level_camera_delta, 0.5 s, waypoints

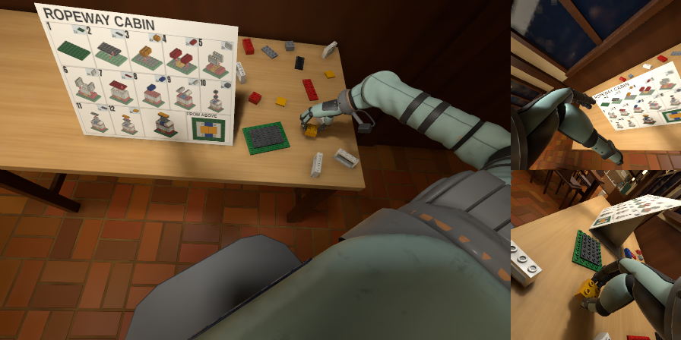R 227 536 397, 0 100 0, -97 0 23, 25, tips 13 21 104, 19 58 105, 4 59 105. L -190 99 252, 0 100 0, 49 0 -87, 81, tips 13 10 103, 18 -89 104, 3 -90 105. Base. Head -30 55. Camera 1279, 9 90 42, 100 -10 0

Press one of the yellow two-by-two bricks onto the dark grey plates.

R421488499500465501485t504533485i498476491m500486495 L500500501 B500500500 E501500
